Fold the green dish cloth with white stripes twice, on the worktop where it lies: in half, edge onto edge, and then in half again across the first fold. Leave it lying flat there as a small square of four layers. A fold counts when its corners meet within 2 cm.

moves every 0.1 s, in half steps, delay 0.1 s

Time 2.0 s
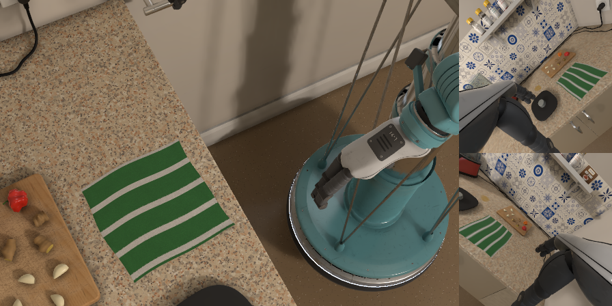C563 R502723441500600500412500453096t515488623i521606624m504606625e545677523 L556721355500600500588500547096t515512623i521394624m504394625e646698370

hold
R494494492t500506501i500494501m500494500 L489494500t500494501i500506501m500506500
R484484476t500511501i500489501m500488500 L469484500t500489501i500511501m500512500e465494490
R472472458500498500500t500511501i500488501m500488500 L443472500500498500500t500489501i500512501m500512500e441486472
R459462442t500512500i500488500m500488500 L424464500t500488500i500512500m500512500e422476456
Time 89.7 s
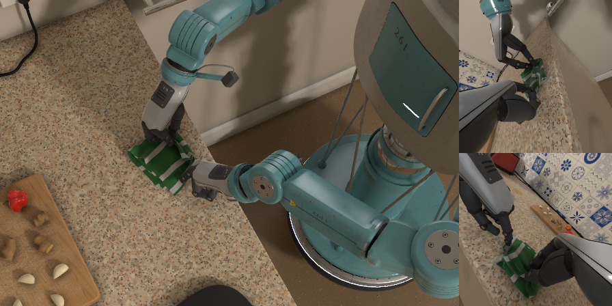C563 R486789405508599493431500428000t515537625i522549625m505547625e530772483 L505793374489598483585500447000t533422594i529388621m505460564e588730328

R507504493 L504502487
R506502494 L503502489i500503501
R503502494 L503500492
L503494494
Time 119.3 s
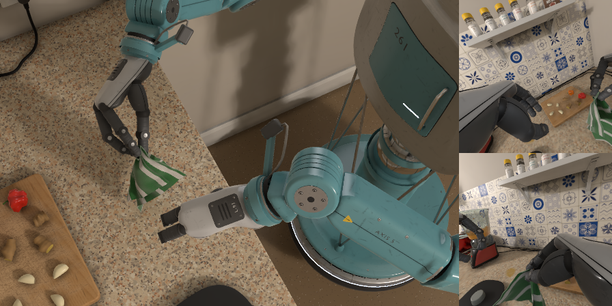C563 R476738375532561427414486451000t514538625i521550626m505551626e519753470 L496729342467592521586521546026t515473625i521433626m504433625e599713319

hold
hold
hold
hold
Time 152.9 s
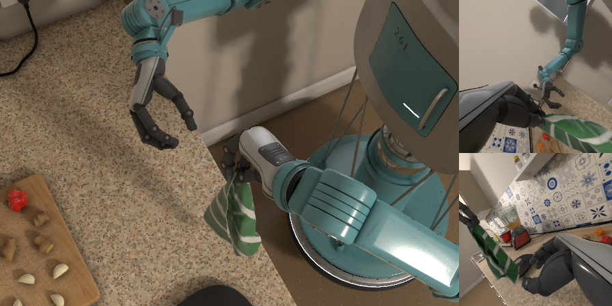C563 R492757392568534435433495426029t515525624i521568625m504569625e527769483 L514719356462592507543524413000t514461626i523451625m505450627e601714318

hold
hold
hold
hold
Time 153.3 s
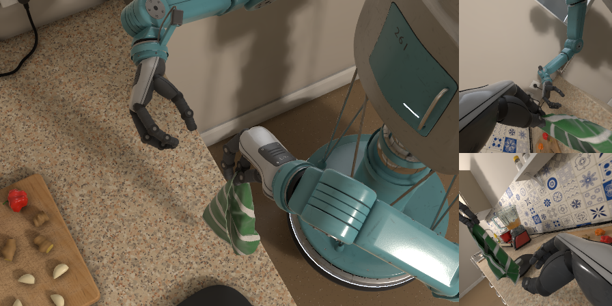C563 R492757392568534435433495426029t515525624i521568625m504569625e527769483 L514719356462592507543524413000t514461626i523451625m505450627e601714318

hold
hold
hold
hold
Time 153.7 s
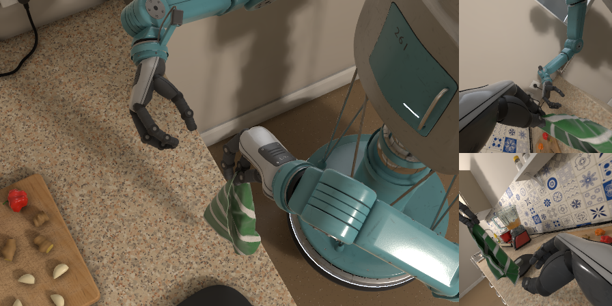C563 R492757392568534435433495426029t515525624i521568625m504569625e527769483 L514719356462592507543524413000t514461626i523451625m505450627e601714318

hold
hold
hold
hold
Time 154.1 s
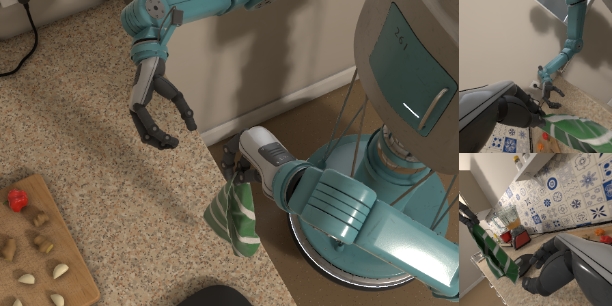C563 R492757392568534435433495426029t515525624i521568625m504569625e527769483 L514719356462592507543524413000t514461626i523451625m505450627e601714318

hold
hold
hold
hold
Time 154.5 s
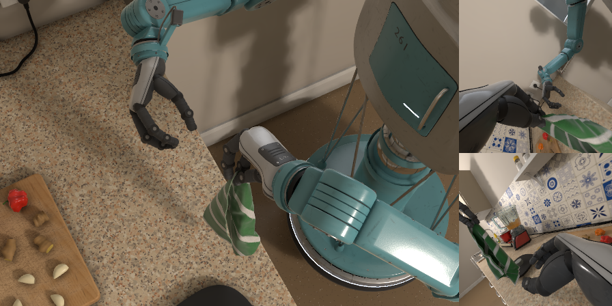C563 R492757392568534435433495426029t515525624i521568625m504569625e527769483 L514719356462592507543524413000t514461626i523451625m505450627e601714318

hold
hold
hold
hold
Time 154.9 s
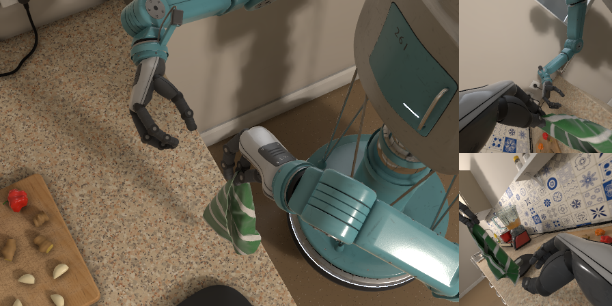C563 R492757392568534435433495426029t515525624i521568625m504569625e527769483 L514719356462592507543524413000t514461626i523451625m505450627e601714318

hold
hold
hold
hold
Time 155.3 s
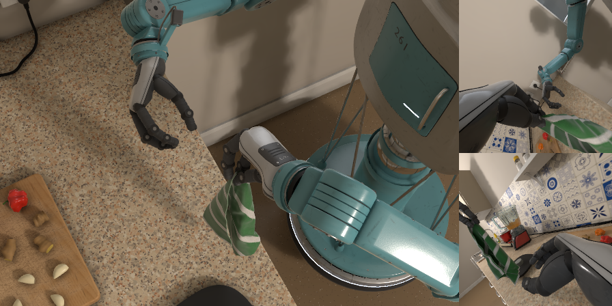C563 R492757392568534435433495426029t515525624i521568625m504569625e527769483 L514719356462592507543524413000t514461626i523451625m505450627e601714318

hold
hold
hold
hold
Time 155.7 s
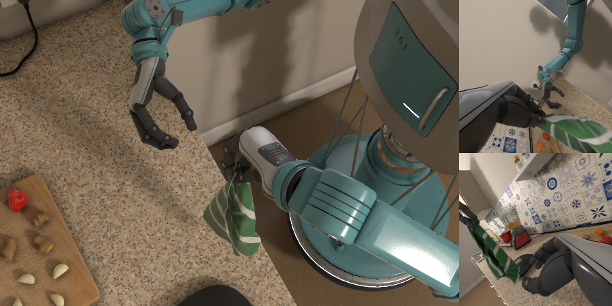C563 R492757392568534435433495426029t515525624i521568625m504569625e527769483 L514719356462592507543524413000t514461626i523451625m505450627e601714318

hold
hold
hold
hold
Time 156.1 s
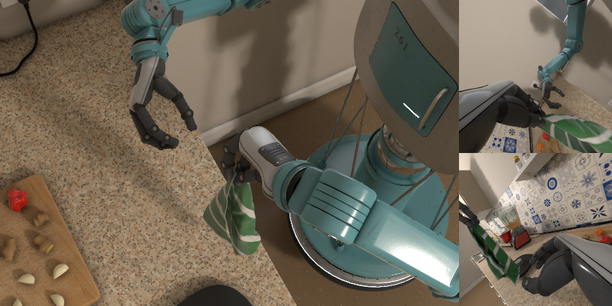C563 R492757392568534435433495426029t515525624i521568625m504569625e527769483 L514719356462592507543524413000t514461626i523451625m505450627e601714318

hold
hold
hold
hold
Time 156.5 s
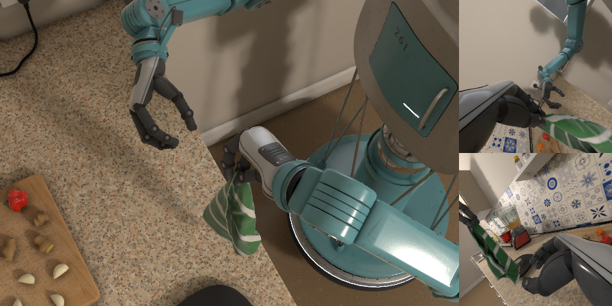C563 R492757392568534435433495426029t515525624i521568625m504569625e527769483 L514719356462592507543524413000t514461626i523451625m505450627e601714318

hold
hold
hold
hold
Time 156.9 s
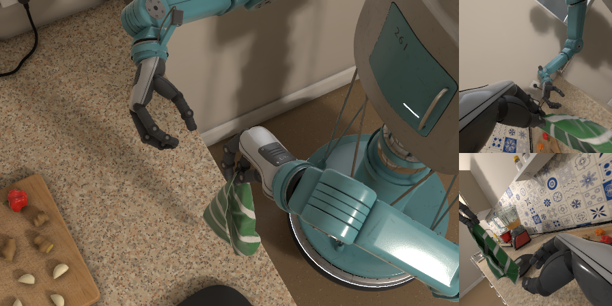C563 R492757392568534435433495426029t515525624i521568625m504569625e527769483 L514719356462592507543524413000t514461626i523451625m505450627e601714318

hold
hold
hold
hold
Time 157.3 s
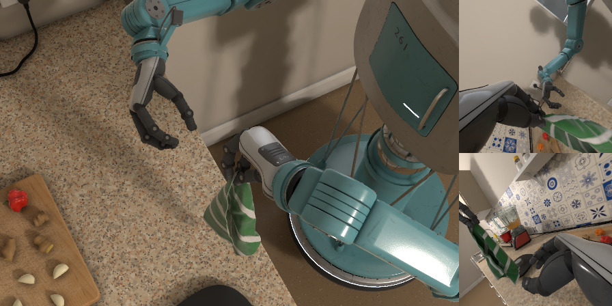C563 R492757392568534435433495426029t515525624i521568625m504569625e527769483 L514719356462592507543524413000t514461626i523451625m505450627e601714318

hold
hold
hold
hold
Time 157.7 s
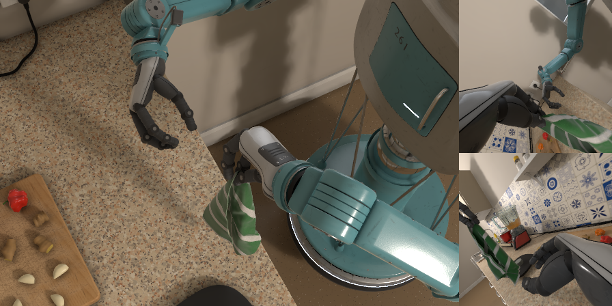C563 R492757392568534435433495426029t515525624i521568625m504569625e527769483 L514719356462592507543524413000t514461626i523451625m505450627e601714318

hold
hold
hold
hold
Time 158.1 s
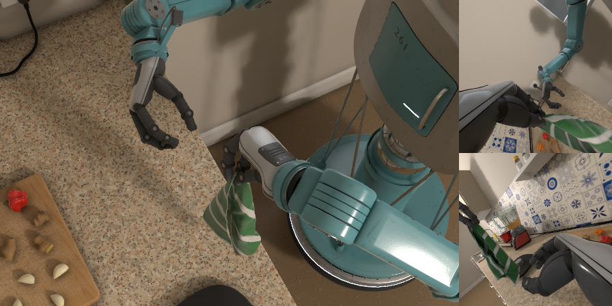C563 R492757392568534435433495426029t515525624i521568625m504569625e527769483 L514719356462592507543524413000t514461626i523451625m505450627e601714318

hold
hold
hold
hold
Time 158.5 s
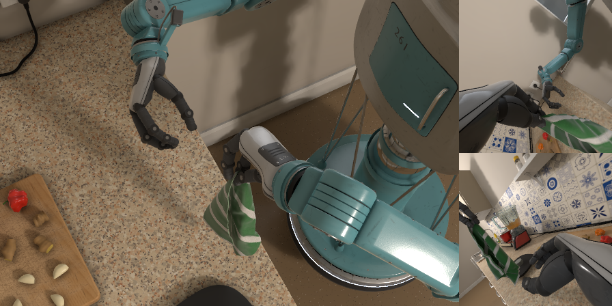C563 R492757392568534435433495426029t515525624i521568625m504569625e527769483 L514719356462592507543524413000t514461626i523451625m505450627e601714318

hold
hold
hold
hold
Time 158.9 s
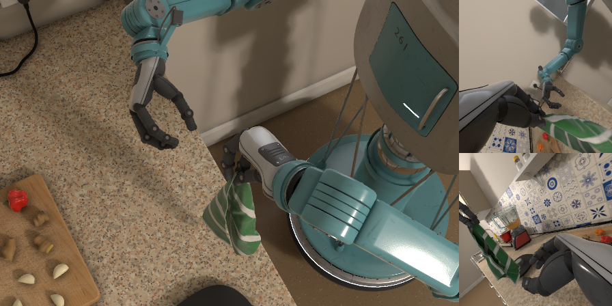C563 R492757392568534435433495426029t515525624i521568625m504569625e527769483 L514719356462592507543524413000t514461626i523451625m505450627e601714318

hold
hold
hold
hold
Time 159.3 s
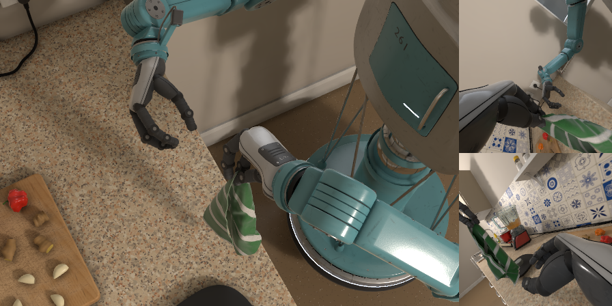C563 R492757392568534435433495426029t515525624i521568625m504569625e527769483 L514719356462592507543524413000t514461626i523451625m505450627e601714318

hold
hold
hold
hold
